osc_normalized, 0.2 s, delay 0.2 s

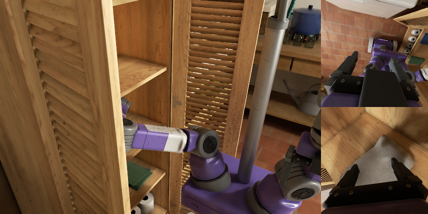R 178 -639 848, 54 -39 -75, -59 -81 0, 94. L 290 200 1164, 0 0 -100, 0 -100 0, 94. Camera 800 161 1610, -71 -48 -51, -56 83 0

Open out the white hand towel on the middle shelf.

[-0.002, -0.003, -0.014, 0.000, 0.000, 0.000, -1.00, 0.000, 0.000, 0.000, 0.000, 0.000, 0.000, -1.00]
